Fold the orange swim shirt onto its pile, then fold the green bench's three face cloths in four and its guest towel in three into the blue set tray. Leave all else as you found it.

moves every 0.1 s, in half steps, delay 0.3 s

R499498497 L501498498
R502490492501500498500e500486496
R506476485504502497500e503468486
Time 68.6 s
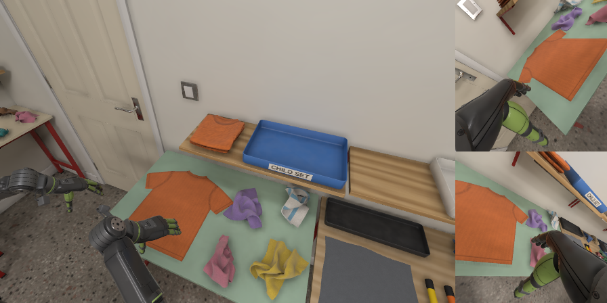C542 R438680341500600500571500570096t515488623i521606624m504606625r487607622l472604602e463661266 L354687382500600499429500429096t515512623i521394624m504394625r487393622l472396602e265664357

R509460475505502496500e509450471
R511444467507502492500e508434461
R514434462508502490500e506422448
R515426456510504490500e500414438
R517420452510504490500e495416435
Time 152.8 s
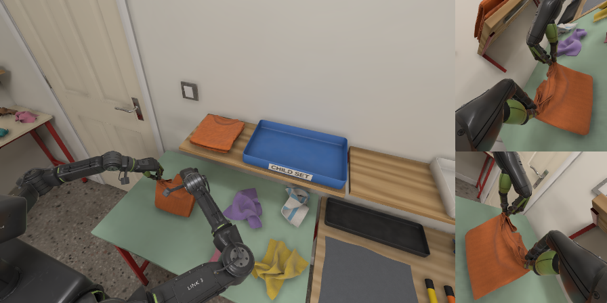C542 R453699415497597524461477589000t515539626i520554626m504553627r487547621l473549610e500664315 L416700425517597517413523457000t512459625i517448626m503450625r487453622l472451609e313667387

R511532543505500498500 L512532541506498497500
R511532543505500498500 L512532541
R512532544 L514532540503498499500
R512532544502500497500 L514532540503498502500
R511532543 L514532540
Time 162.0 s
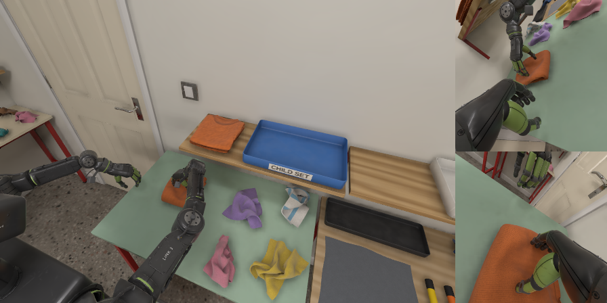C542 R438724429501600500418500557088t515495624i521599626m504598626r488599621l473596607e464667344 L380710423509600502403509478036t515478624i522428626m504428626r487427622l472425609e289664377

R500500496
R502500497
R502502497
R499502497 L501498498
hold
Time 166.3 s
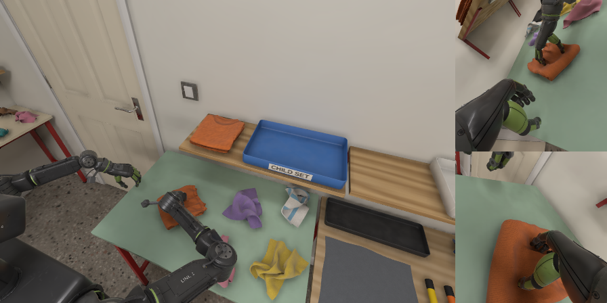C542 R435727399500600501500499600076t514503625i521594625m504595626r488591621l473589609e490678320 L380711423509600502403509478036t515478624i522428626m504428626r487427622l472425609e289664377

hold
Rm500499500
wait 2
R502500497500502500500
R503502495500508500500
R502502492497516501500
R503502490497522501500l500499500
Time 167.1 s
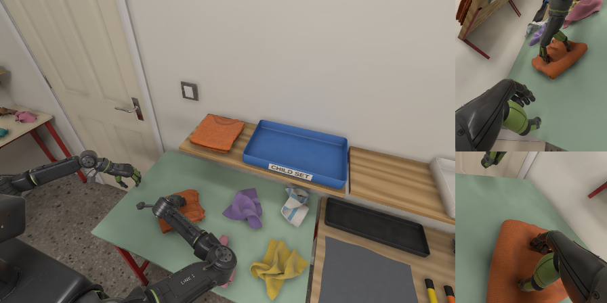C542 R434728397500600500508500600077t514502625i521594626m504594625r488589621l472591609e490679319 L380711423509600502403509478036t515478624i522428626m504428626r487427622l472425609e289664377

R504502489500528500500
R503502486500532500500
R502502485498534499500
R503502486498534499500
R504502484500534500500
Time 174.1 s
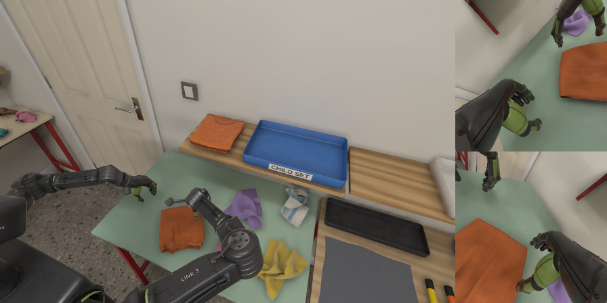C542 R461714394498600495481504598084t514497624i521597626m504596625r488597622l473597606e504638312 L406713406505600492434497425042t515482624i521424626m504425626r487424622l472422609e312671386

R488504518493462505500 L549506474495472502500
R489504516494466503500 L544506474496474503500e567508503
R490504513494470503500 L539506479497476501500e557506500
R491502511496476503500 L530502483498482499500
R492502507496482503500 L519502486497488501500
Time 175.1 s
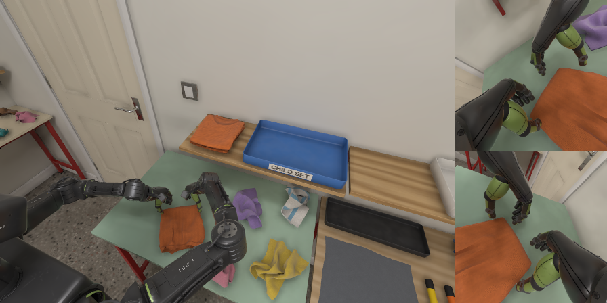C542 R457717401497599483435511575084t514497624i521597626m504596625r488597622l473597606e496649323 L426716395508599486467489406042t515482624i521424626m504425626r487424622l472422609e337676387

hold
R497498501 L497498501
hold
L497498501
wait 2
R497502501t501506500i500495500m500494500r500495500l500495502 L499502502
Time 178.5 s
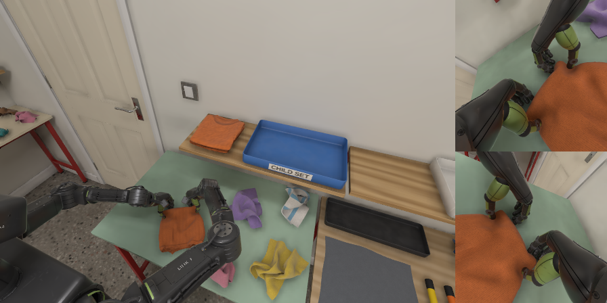C542 R456729403498599484435511576032t515524624i521571625m504572625r488567622l472569609e493655326 L425729398508599486467490406042t515482624i521424626m504425626r487424622l472422609e335681385

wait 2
Lt500498501i500504500m500502500r500502500l500502500
R499500497t500505499i500498500m500498500 Lt500495501i500507500m500505500r500505500l500504500
R500502496t501509499i500496500m500497500 L498502495t500495500l500505500
Rt501509498 L497502494t500494500i500507500m500505500r500505500l500505500
R502502497t500508499i500496500m500498500r500499500l500499500 L497502494t500493500i500507500m500505500r500505500l500505500
R502502497t500506499i500496499m500498500r500498500l500497500 Li500507500m500505500r500505500l500505500
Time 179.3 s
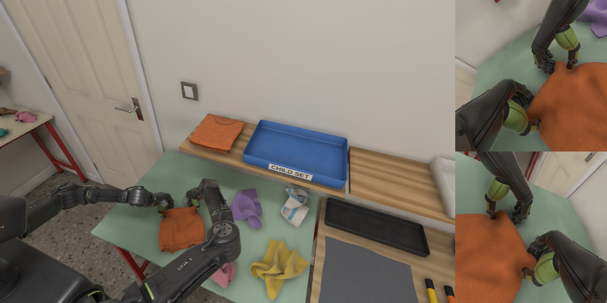C542 R456729403498599484435511576028t515527624i521570625m504570625r488567622l472569609e493655326 L425729397508599486467490406035t515479625i521430626m504429625r487428622l472426609e336681385

R503502495i500496499m500498500r500498500 L498504495t501493499i500508499m500505500r500505500l500505500
Rt500505499i500496499m500497500r500497500l500497500 L497504494t501492499i500509499m500505500r500505500l501506500
R502502497 L497504494i500508499m500505500r500505500l501506500
R500502496i500497500 Li500507500m500505500r500505500l500506500
Ri500497500m500499500r500499500l500499500 L497504496t500499500i500507500m500506500r500505500l500505500
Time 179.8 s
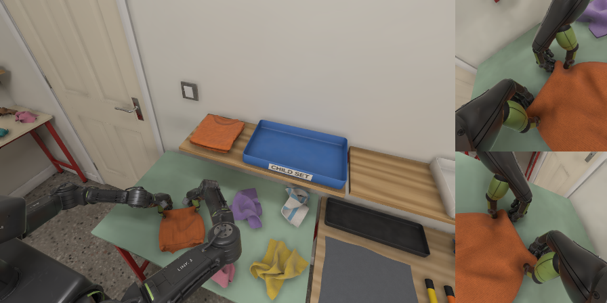C542 R457729402498599484435511575017t516534623i521566624m504567625r488564622l472566609e494655325 L425729396508599486467490406021t515473625i521439626m504436625r487436622l472434609e335682384

Rt500504500i500496500m500499500r500499500l500499500 Li500509499m500506500r500505500l500505500
R501504498t500504499m500498499r500498500l500498500 Li500510498m500506500r500505500l500506500
Ri500496499 Li500510497m500507499r500505500l500506500
Rt500505499i499495499m500498500r500498500l500498500 Li500505498m500507499r500505500l500506500
Lt500498499m500507499r500506500l500506500
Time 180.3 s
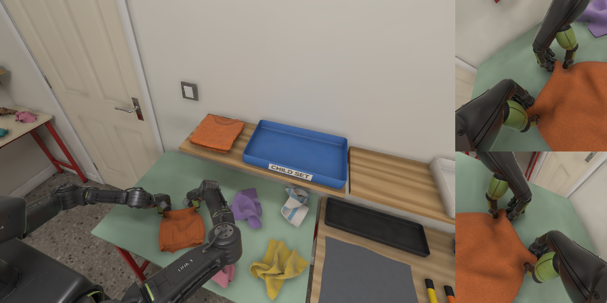C542 R457729402498599484435511575014t516535623i521564625m504565625r488562622l472564609e494655325 L425728396509599487468490406015t515473625i521445627m504443626r487443622l472442609e335682384

Lt500495499m500504499r500506500
Rt500505499m500498500r500499500l500499500 Lt500490498i499506498m500501498
Rt500507498i500494498m500497499 Lt501485497i499509498m500502498
R502498497t501515494i500490497m500495498r500499500 L497498496t502477493i498513495m500505497
R502492497t502522491i500486496m500494498l500499500 L497492496t503469488i498518492m501508496
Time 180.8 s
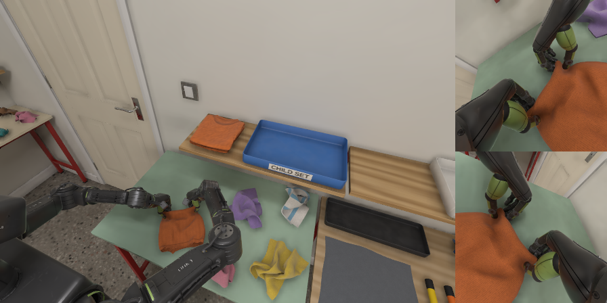C542 R457729402498599484435511575012t516536623i521563625m504563625r488560622l472562609e494655325 L425729396509599487468490406011t515474625i522447626m504449626r487451622l472451610e335682384

R503486495i499487496 L498486495t503470488i498518492m501509496
R502478492m500494498r500499500 L498478492t503470488
R502472492t501518492i499486495r500498500l501498500 L498474492t503470488
R501472494m500493498 L499474493i498518492m501509496
R502476497 L499478493t503470488
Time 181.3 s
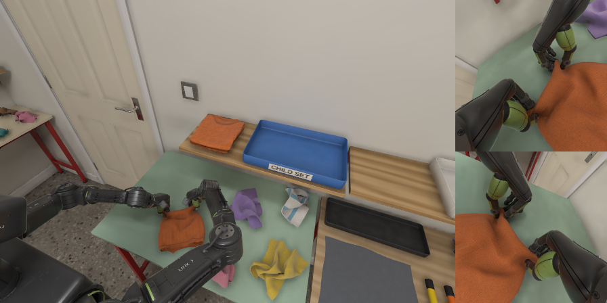C542 R457727401497599484435511575004t517542622i521561625m504561624r488559622l472560609e495654324 L425726395508599486468490406004t515468624i521449626m504450625r487453622l472451610e335681385

R502482497t502519491i499485495r500499500l500499500 L498484495i498519491
R499488497m500493497 L499490497
Rr500499500l500499500 L498494499t503470488m499510495
hold
Rt502520491i500485495m501493497r500499500
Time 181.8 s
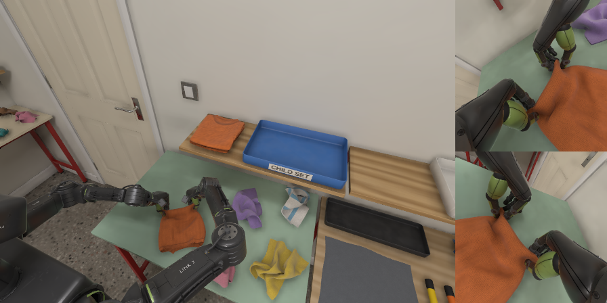C542 R457722400498599484435511575003t516542622i521561625m504560625r488557622l473558609e497651322 L425722394508599487468490406004t516467624i520448626m506449626r487453622l472451610e336679385

hold
R499494497 L497496496t503470488i499521491
R499486493503500499500i499484494m500492497l500499500 L499486493
R501474487504500500500 L501474487503500499500
R503460479504500500500r500499500 L502462480506502501500t503469487m502510495
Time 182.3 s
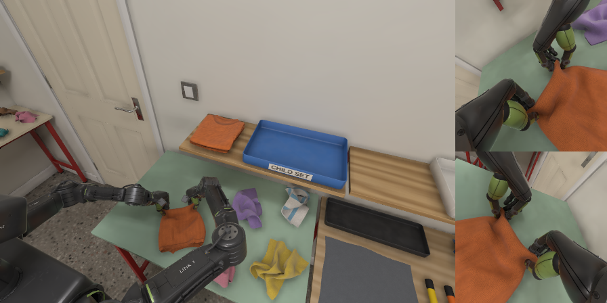C542 R457722400498599484435511575003t517542622i522561625m504560625r488555622l473558609e497651322 L425721394508599487467490406004t515467624i520448626m503450626r487453622l472451610e336679385

R503450474504500500500e522468473 L502454476506502501500
R503442470506502501500 L502446471506502501500e517474510
R501440466506504501500 L500440470506502501500m500511495
R500438463506504501500 L499438469505504503500
R501440462506506501500 L499440469505506503500
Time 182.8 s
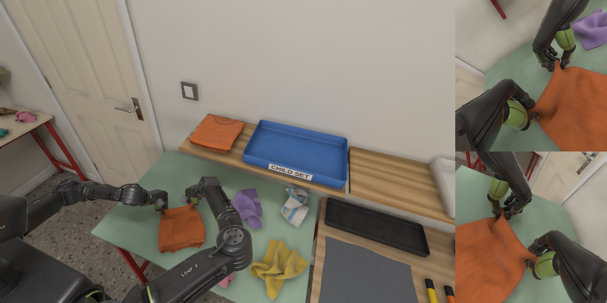C542 R458713396497599488435508576003t517542622i522561625m504560625r488555622l473557609e502644315 L426713390508599490467493406004t515468625i520449626m505450626r487453622l472451610e339676387

R501438462506506501500 L499440469506506501500
R498438462503506502500 L498440471506508501500e515448515
R495438463504510500500 L493438476504512500500e505438516
R493438464506516501500 L489438482504516500500e494432515
R490438465506518501500 L488438484506516501500e490436513
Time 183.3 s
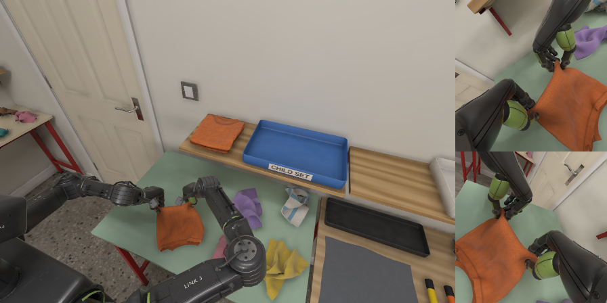C542 R458695385496600495440501580003t517542622i522561625m504560625r488554622l473557609e508637303 L426695381506600497462499408003t515468625i520449626m504450627r487453622l472451610e345666390

R486440467504518500500 L484440489506518501500e486448508
R480444478504518500500 L479444497507520499500e474464506
R474450485507520499500 L475450509505520498500e460474505
R468454491507522499500 L470452517504522500500
R465456497505522498500 L465454522507522499500
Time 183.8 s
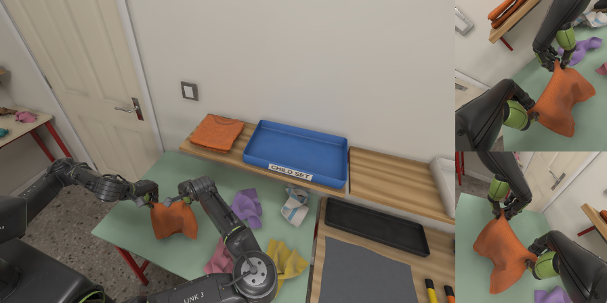C542 R455681378495600501451497587003t516542622i522561625m504560625r488554622l473557609e510629293 L423681378505600501449504414003t516468625i520449626m504450627r487453622l472451610e341652393

R462458499505522498500 L463458525507522499500
R461462501505522498500e482462520 L465464526505522498500
R461468504504520500500e480462523 L467470527503520499500
R468474505503516499500 L468474524503518499500
R475480504503512499500 L476480519503514499500
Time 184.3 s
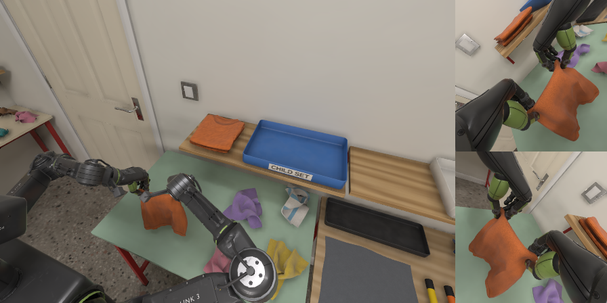C542 R447669377496600508470491595003t516542622i522561625m504561625r488554622l473557609e507621295 L415669384507600506433509426003t516467625i520449626m504451626r487453622l472451610e327647393

R483486502503510499500 L483486514503508499500t502469487
R492492498
hold
L499498497
hold
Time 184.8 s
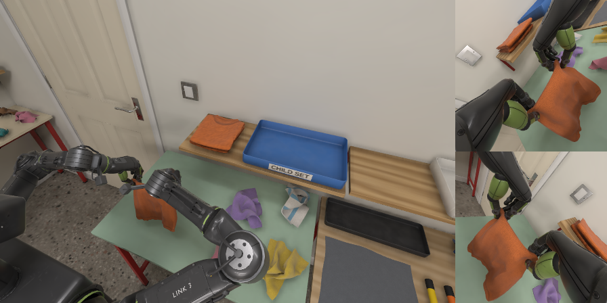C542 R440664379498599511482489598003t516542622i522561625m504561625r488554622l473557609e504615299 L409664390509599507424511436003t517467625i520448626m504451626r487453622l472451610e318647392

hold
hold
hold
hold
hold
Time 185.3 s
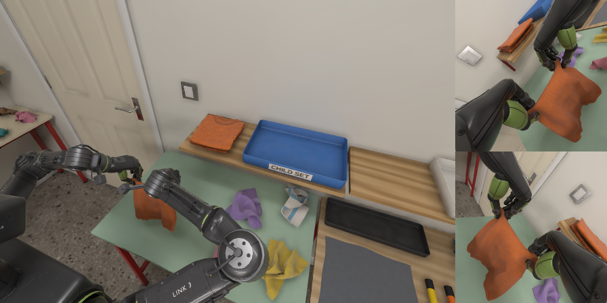C542 R440664379498599511482489598003t516542622i522561625m504561625r488554622l473557609e504615299 L409664390508599507424511435003t517467625i520448626m504451626r487453622l472451610e318647392

hold
hold
hold
hold
hold
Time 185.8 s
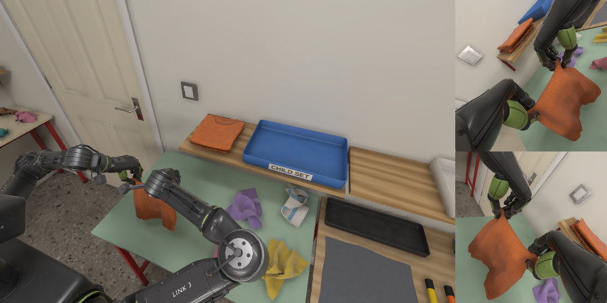C542 R440664379498599511482489598003t516542622i522561625m504561625r488554622l473557609e504615299 L409664389508599507424511435003t517467625i520448626m504451626r487453622l472451610e318647392

hold
hold
B500499500
B502492500
B506479500
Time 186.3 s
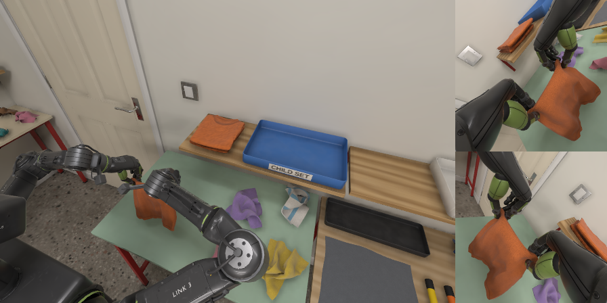C542 R440664379498599511482489598003t516542622i522561625m504561625r488554622l473557609e504615299 L409664389508599507424511435003t517467625i520448626m504451626r487453622l472451610e318647392

B510465500
B514454499
B516448499
B516447499
B514450500
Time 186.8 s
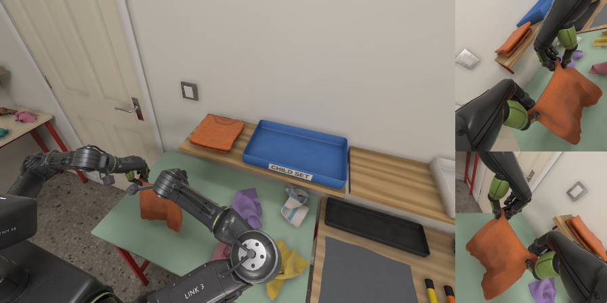C542 R453664377498599511482489598003t516542622i522561625m504561625r488554622l473557609e518616297 L423664388509599507424511436003t517467625i520448626m504451626r487453622l472451610e333647391

B512458500
B509470500
R491496500 B505484499
hold
hold
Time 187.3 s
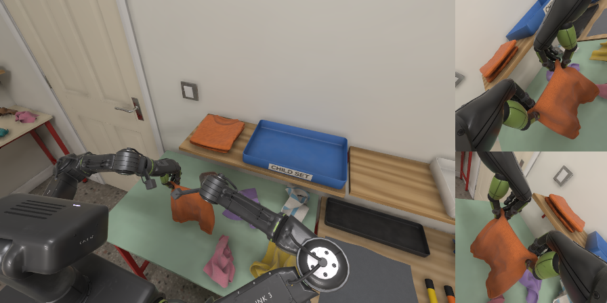C542 R480664374497599511482489598003t516542622i522561625m504561625r488554622l473557609e543615295 L450664385508599508424511436003t517467625i520448626m504451626r487453622l472451610e357647388

hold
L501498498500502500500
hold
hold
hold
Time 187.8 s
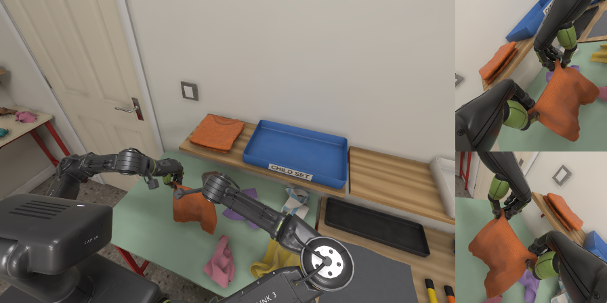C542 R480664374498599511482489598003t516542622i522561625m504561625r488554622l473557609e544615295 L449664385509599507424511436003t517467625i520448626m504451626r487453622l472451610e359647388

L497498498
hold
hold
hold
R499492497 L498492499
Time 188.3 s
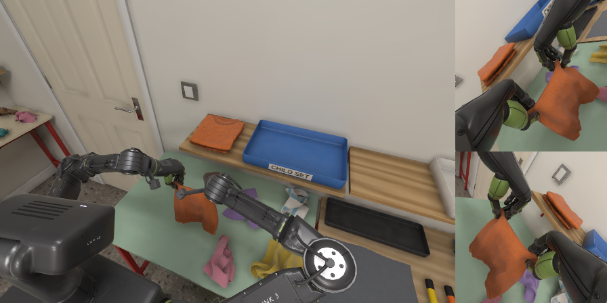C542 R480664374498599511483489598003t516542622i522561625m504561625r488554622l473557609e544615295 L450664385509599507424511436003t517467625i520448626m504451626r487453622l472451610e359647388

R498480499e500482500 L498480499e500482500
R498464499e500466500 L499462497e500466500
R499450497e500458500 L499450497e502456501
R499448497e500458500 L498448499e502456501
R501454498e500458500 L498454499e500458500
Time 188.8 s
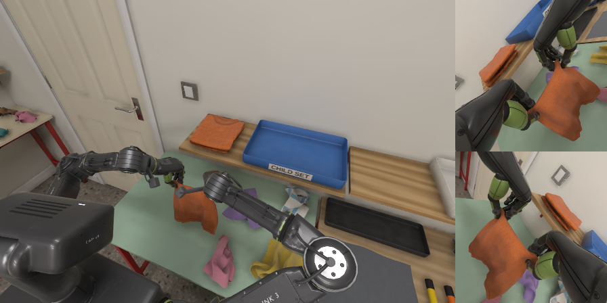C542 R480659374498599511483489598003t516542622i522561625m504561625r488554622l473557609e544611295 L450658385509599507424511436003t517467625i520448626m504451626r487453622l472451610e359643388

R499458497e500458500 L498458499e500458500
R499458497e500460500 L497458498e498460499
R499458497e500462500 L497458498e500462500
R499460497e500464500 L497460496e500464500
R499464497e501466503 L499464497e500464500
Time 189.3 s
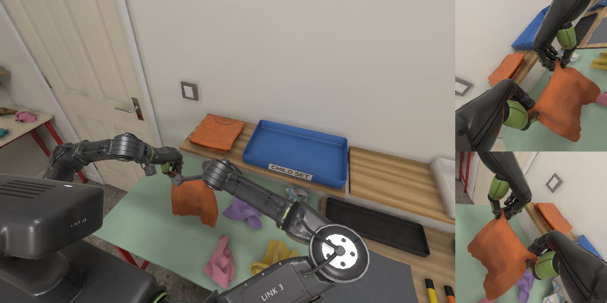C542 R481647374498599511482489598003t516542622i522561625m504561625r488554622l473557609e544600294 L450646385509599507424511436003t517467625i520448626m504451626r487453622l472451610e359631388

R499474497e503466504 L499472497e497468498
hold
hold
R499498497
hold
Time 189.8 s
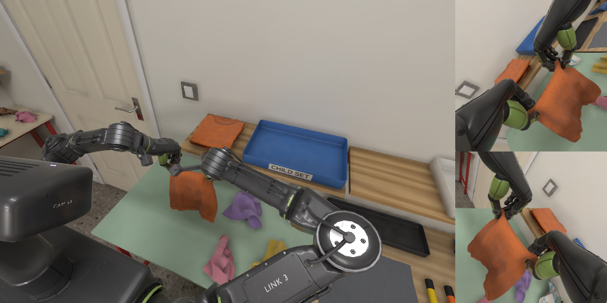C542 R481640374498599511482489598003t516542622i522561625m504561625r488554622l473557609e544591295 L450640385509599507424511436003t517467625i520448626m504451626r487453622l472451610e359623388

hold
hold
hold
hold
hold
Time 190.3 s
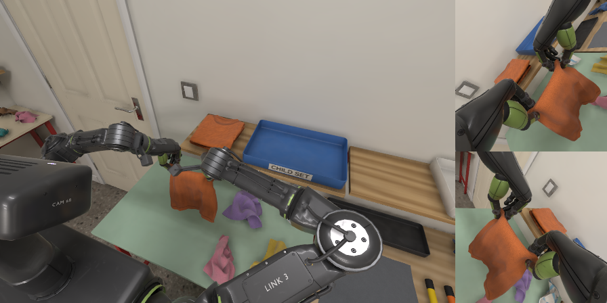C542 R481640374498599511483489598003t516542622i522561625m504561625r488554622l473557609e544592295 L450640385509599507424511436003t517467625i520448626m504451626r487453622l472451610e359623388

hold
hold
hold
hold
hold
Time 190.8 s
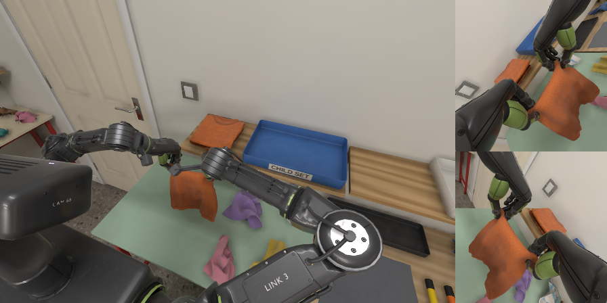C542 R481640374498599511483489598003t516542622i522561625m504561625r488554622l473557609e544592295 L450640385509599507424511436003t517467625i520448626m504451626r487453622l472451610e359623388

hold
hold
hold
hold
R498484499503500499500 L497484501503500499500
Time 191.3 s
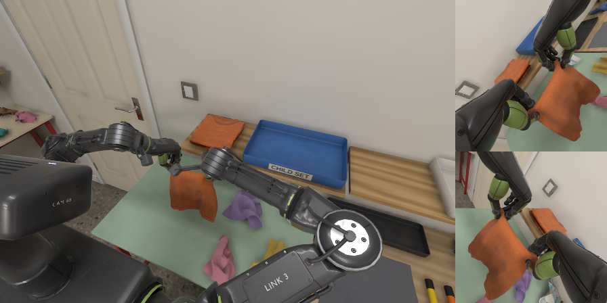C542 R481640374498599511483489598003t516542622i522561625m504561625r488554622l473557609e544592295 L450640385509599507424511436003t517467625i520448626m504451626r487453622l472451610e359623388

R499468502505500498500 L497468501505500498500
R499452502509500496500 L497450501511500497500
R499440502512500495500 L497438501514500496500
R498426503515500494500 L496426503515500494500
R499420506516500495500e489470487 L497420505517498494500
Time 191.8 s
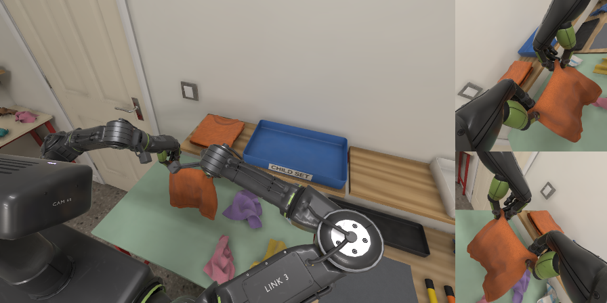C542 R481633375500599516482484597003t516542622i522561625m504561625r488554622l473557609e544590294 L450633386510599513424516437003t517467625i520448626m504451626r487453622l472451610e359620388

R500420512519500495500 L499418511519498495500
R502422517520500493500 L501420514519500495500
R503424523520500493500 L502424522520500493500
R504424525523500492500 L503426527523500492500
R506424526523500492500e489482499 L503424527523500492500
